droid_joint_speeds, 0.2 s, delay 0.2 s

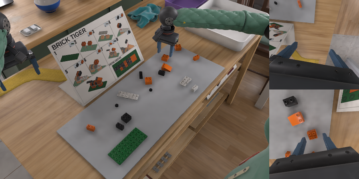R joints 91 55 -85 104 -89 95 -60, 774 -310 52, 0 0 -100, 94 33 0, 57. L joints 96 49 -69 89 93 -115 41, 821 366 267, 0 0 -100, 0 100 0, 110. Torso joints 462. Camera 126 427 829, 52 -42 -74, -64 -76 -2

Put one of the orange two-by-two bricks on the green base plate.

[-0.04, 0.02, -0.01, 0.04, -0.03, -0.03, -0.09, 0.53, 0.00, 0.00, 0.00, 0.00, 0.00, 0.00, 0.00, 0.00, 0.000]
